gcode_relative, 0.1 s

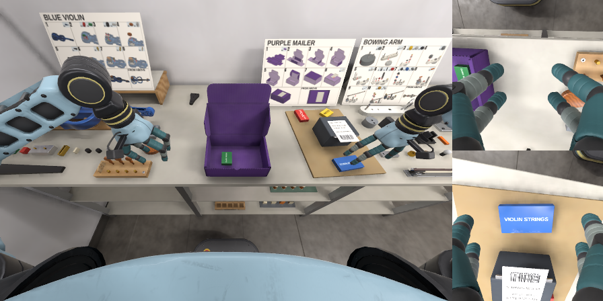R 410 -487 110, 0 0 -100, -18 98 0, 112, tips 18 -66 131, 19 66 131, -19 66 131, -19 -67 131. L 370 208 176, 0 -14 -99, 0 99 -14, 50, tips 19 33 131, 19 -33 131, -19 -33 131, -19 33 131. Base. Head 0 55. Camera 125 -1 540, 57 0 -82, 0 -100 0

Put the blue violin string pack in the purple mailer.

T1 G91 G1 X-0.1 Y-0.9 Z-17.9
T2 G91 G1 X0.0 Y0.0 Z0.0 A0.0 B0.0 C0.0 S50.3
